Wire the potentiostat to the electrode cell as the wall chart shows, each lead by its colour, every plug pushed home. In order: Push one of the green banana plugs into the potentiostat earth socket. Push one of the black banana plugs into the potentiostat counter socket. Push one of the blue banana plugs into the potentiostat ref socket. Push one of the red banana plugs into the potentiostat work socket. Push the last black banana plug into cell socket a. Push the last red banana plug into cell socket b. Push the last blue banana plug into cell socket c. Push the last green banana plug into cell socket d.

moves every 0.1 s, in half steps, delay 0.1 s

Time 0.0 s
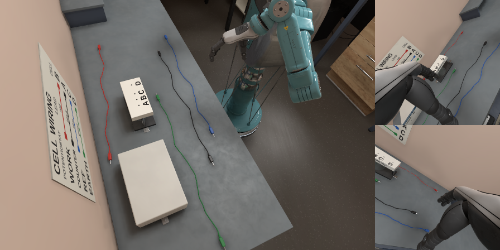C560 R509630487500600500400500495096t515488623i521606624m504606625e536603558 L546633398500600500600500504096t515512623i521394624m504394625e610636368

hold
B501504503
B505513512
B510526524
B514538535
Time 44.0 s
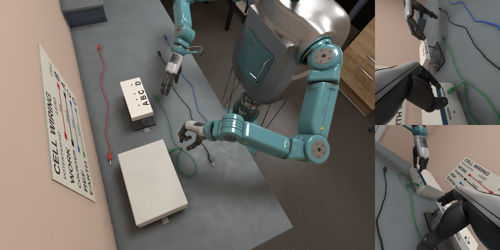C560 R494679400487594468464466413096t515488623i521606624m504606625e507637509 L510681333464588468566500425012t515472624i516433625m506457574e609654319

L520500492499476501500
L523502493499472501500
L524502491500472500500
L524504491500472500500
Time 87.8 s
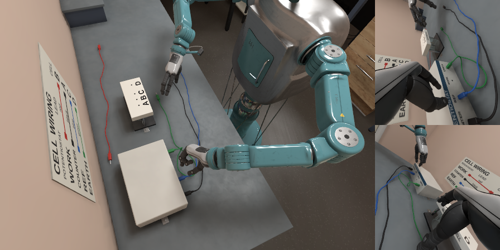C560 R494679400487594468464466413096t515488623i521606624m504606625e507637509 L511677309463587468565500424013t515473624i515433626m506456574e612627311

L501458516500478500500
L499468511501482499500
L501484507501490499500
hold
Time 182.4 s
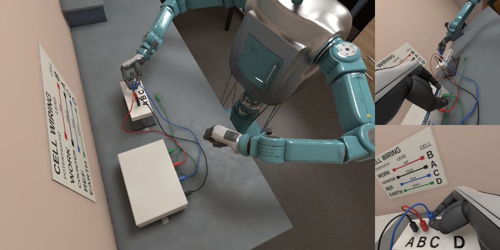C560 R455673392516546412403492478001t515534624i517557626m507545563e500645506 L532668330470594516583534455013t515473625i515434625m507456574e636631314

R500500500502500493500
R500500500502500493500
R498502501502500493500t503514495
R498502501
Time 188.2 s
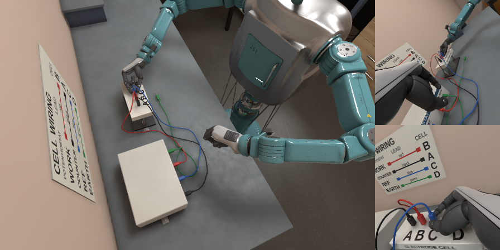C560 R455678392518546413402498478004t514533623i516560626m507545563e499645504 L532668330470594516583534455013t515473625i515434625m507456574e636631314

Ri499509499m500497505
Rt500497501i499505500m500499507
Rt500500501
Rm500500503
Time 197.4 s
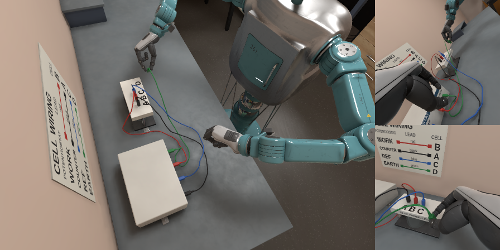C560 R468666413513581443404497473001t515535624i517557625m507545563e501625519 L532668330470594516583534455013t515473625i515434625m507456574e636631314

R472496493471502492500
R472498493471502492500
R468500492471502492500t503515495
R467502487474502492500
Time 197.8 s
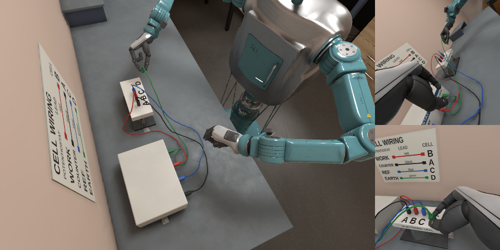C560 R463664411517567428403498475001t515535624i517557625m507545563e502628520 L532668330470594516583534455013t515473625i515434625m507456574e636631314

R466508486476502491500
R462512484477502493500
R464516482478504494500
R468516482482502496500
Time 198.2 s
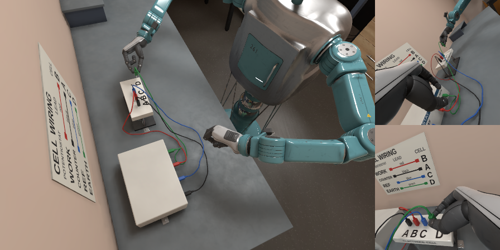C560 R456665407520551416403500477001t515535624i517557625m507545563e501631518 L532668330470594516583534455013t515473625i515434625m507456574e636631314

R475518487488502497500
R480522493
R488524497
hold
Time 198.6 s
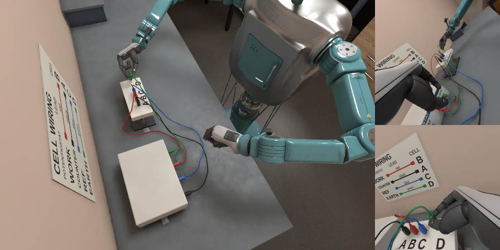C560 R450669404520543412402500478001t515535624i517557625m507545563e500634513 L532668330470594516583534455013t515473625i515434625m507456574e636631314

hold
hold
hold
hold
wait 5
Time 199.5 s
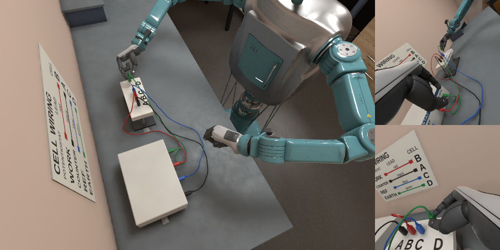C560 R449670404519543412402500478001t516535624i517557625m507545563e499635512 L532668330470594516583534455013t515473625i515434625m507456574e636631314

R500504500499500498500
R503506500499500496500
R503508500501500494500t504515495i502486494
R501506502
hold
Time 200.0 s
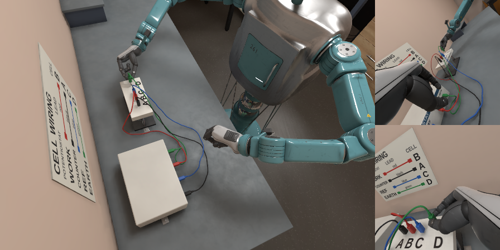C560 R450671404520542412402502478001t516535624i517557625m507545563e499634512 L532668330470594516583534455013t515473625i515434625m507456574e636631314

hold
hold
hold
hold
hold
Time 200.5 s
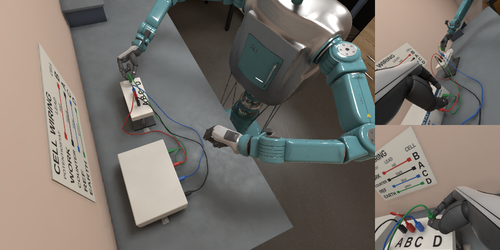C560 R450672404521542412402503478001t517535624i517557625m507545563e499634512 L532668330470594516583534455013t515473625i515434625m507456574e636631314

R498500501
R497502502
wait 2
R500502500
hold
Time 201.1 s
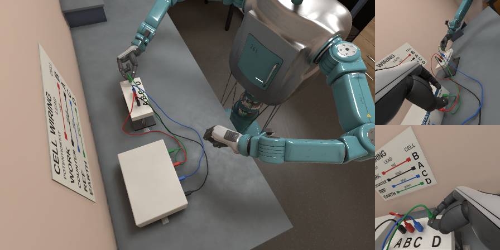C560 R449672404521542412402502478001t517535624i517557625m507545563e499634512 L532668330470594516583534455013t515473625i515434625m507456574e636631314

hold
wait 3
R500502500
R500504500
R502506499t501515495i501486495
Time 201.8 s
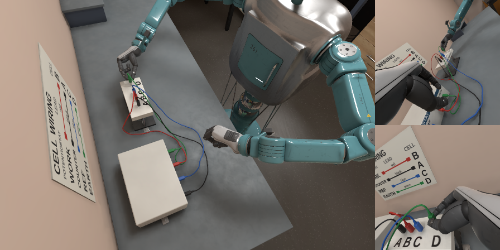C560 R450673404521543412402503478001t517534624i517557625m507545563e499634512 L532668330470594516583534455013t515473625i515434625m507456574e636631314

R502506499
hold
Rt502516494i503484494
Rt502520493i504480492
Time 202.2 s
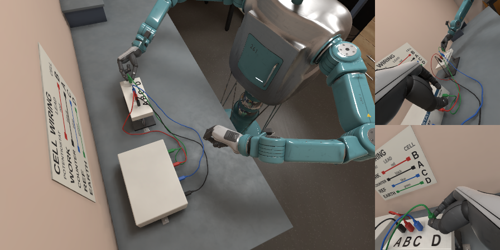C560 R450673404521542412402502478001t517535624i516557625m507545562e499635512 L532668330470594516583534455013t515473625i515434625m507456574e636631314

Rt502523491i504477490
Rt502521491i501478490
Rt500516494i497483493
Rt501514495i499485494
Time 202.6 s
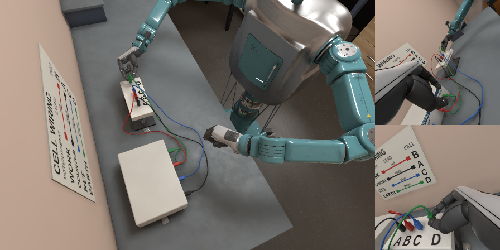C560 R450673404521542412402503478001t517535624i519557626m507545562e499635512 L532668330470594516583534455013t515473625i515434625m507456574e636631314

Rt502514495
Ri502485494
hold
R500502500
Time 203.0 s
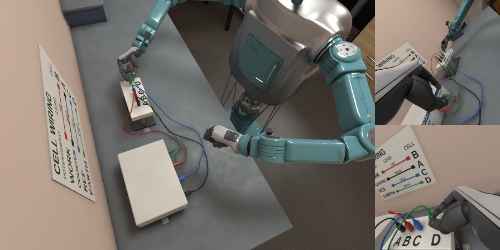C560 R450674404521542412402502478001t516535624i516557625m507545562e499635512 L532668330470594516583534455013t515473625i515434625m507456574e636631314

R501506502
R501508502
R501510502
R501512502t503518494i503482493
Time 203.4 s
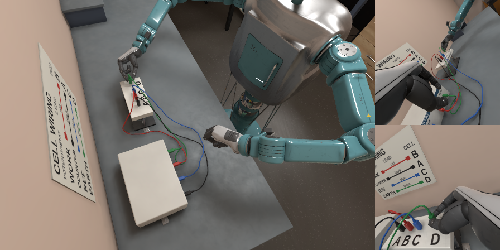C560 R450674404520542412402502478001t516535624i516557625m507545562e499636512 L532668330470594516583534455013t515473625i515434625m507456574e636631314

R501516502t503521492i504479491
R502516499t504524490i505476489
R502512499t504527488i506473486
R502514499t504530486i506470484
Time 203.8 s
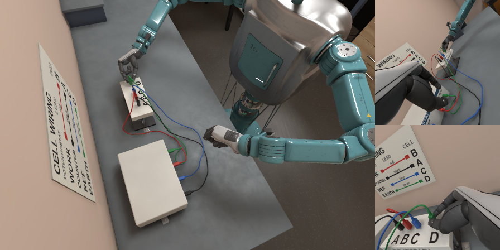C560 R450676404520542412402502478000t517535624i516557625m507545562e500637512 L532668330470594516583534455013t515473625i515434625m507456574e636631314

R502518499t504531485i507469483
R501520502
R501522502t503531485
R501524502503500498500
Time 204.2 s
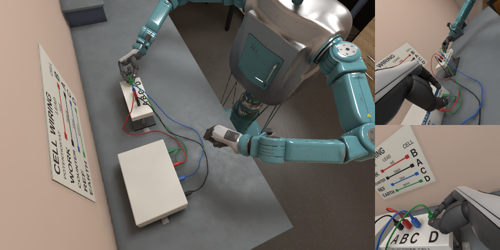C560 R450677404520541411402501478000t517536624i516557625m507545562e500638511 L532668330470594516583534455013t515473625i515434625m507456574e636631314

R503524500
R502518499
hold
hold
R501508502
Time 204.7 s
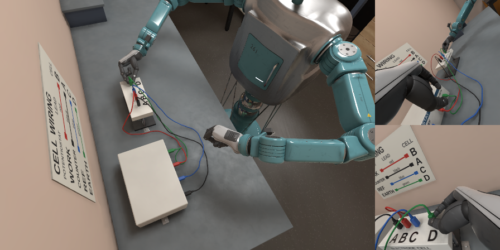C560 R450678404520541411402502478000t517536624i516557625m507545562e500639511 L532668330470594516583534455013t515473625i515434625m507456574e636631314

R501500502
R500496500
R501494502
R501492502t503529487i506472486
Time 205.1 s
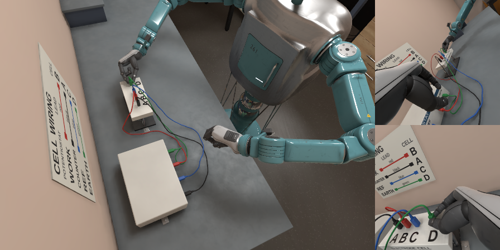C560 R450677404521542412402503478000t516536624i516557625m507545562e500638511 L532668330470594516583534455013t515473625i515434625m507456574e636632314

R500490500t503523490i505476489
Rt503527488i505473487
Rt504530486i506470484
R501492502t505531485i506468483
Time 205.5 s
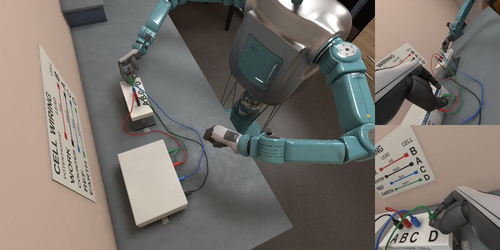C560 R450677404521543412402503478000t514536623i516557625m507545562e499637511 L532668330470594516583534455013t515473625i515434625m507456574e636631314

hold
hold
Rt506531485
hold
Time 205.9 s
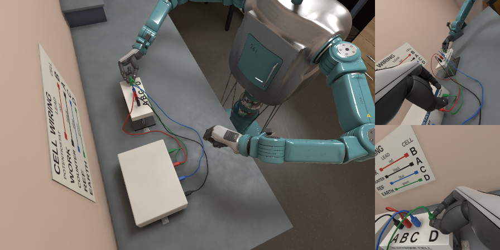C560 R450677404521543412402503478000t514536623i516557625m507545562e500637512 L532668330470594516583534455013t515473625i515434625m507456574e636631314

R498498501
R500502503
R501504502
hold
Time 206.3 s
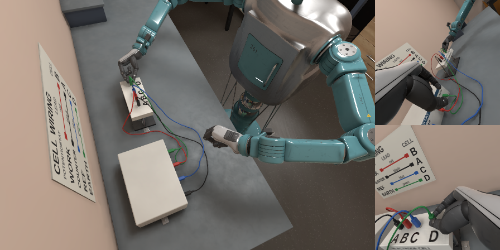C560 R450677404521542412402503478000t514536623i517557625m507545562e500637512 L532668330470594516583534455013t515473625i515434625m507456574e636631314

hold
Rt504524490i504475488
Rt501508497i501491497
Rt500499500i500501500
Rt500499500i500501500
Rt500498500i500501500
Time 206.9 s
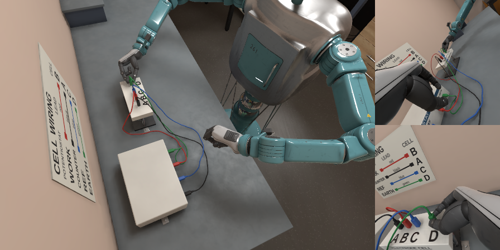C560 R450677404521542412402503478002t515535623i516558626m507545562e500637512 L532668330470594516583534455013t515473625i515434625m507456574e636631314

Rt500498500i500502500
Rt500495500i500506499m500500502
Rt500494500i499508499
Ri499505500m500499507
Rm500500506
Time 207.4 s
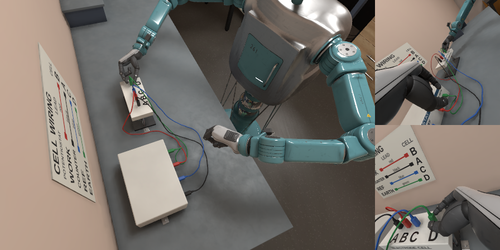C560 R450677405521542412402503478010t515529624i516564625m507545564e500637512 L532668330470594516583534455013t515473625i515434625m507456574e636631314

Rt501500501m499500506
Rm499500502
Rm500500502
Rm500500502
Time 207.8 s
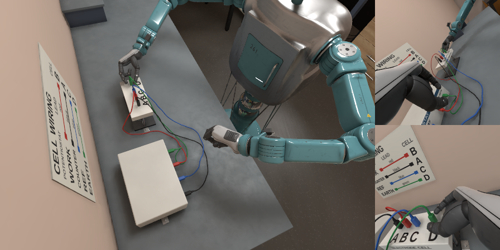C560 R450677405521543412402503478013t515527624i516567626m506544571e500637512 L532668330470594516583534455013t515473625i515434625m507456574e636631314

hold
Rm500500502
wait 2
Rm500500501e502512503
Re505522504
Re508528504
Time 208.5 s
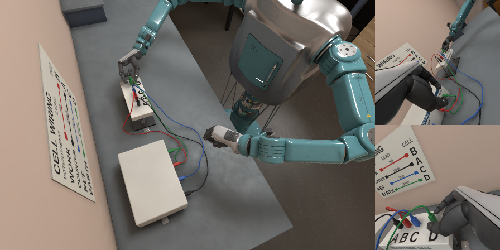C560 R450677404521542412402503478012t515528625i516567626m506544573e500638512 L532668330470594516583534455013t515473625i515434625m507456574e636632314

Re510530503
Re511536501
Re513538500
Re513540497
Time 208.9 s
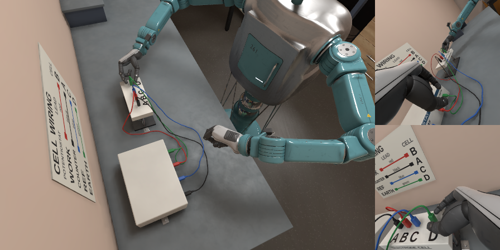C560 R450677405521543412402503478012t515528625i516567626m506544574e502645513 L532668330470594516583534455013t515473625i515434625m507456574e636632314

Re515542496
Re515544493
Re518546491
Re520546487
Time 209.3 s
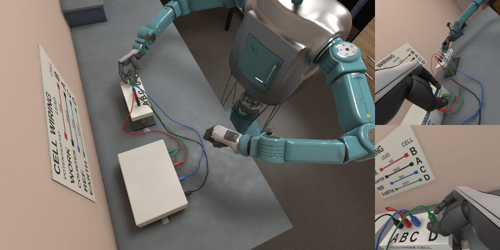C560 R450677405521543412402503478012t515528625i516567626m506544574e505653512 L532668330470594516583534455013t515473625i515434625m507456574e636632314

Re521548484
Re521548479
R499500498e523550475
Re524546472
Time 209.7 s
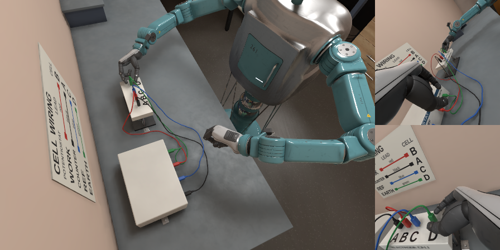C560 R450677405521543412402503478012t515528625i516567626m506544574e509663509 L532668330470594516583534455013t515473625i515434625m507456574e636632314

R497494515e517528489
R493486533
R493476550
R498468560
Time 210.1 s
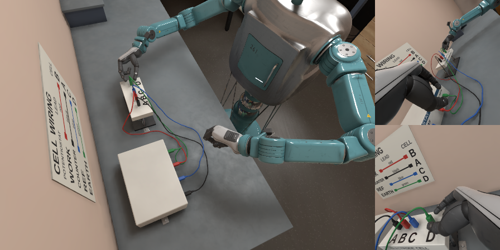C560 R449676408521543412402503478012t515528625i516567626m506544574e513669507 L532668330470594516583534455013t515473625i515434625m507456574e636632314

R505460562
R509456561
R512454561
R514456565
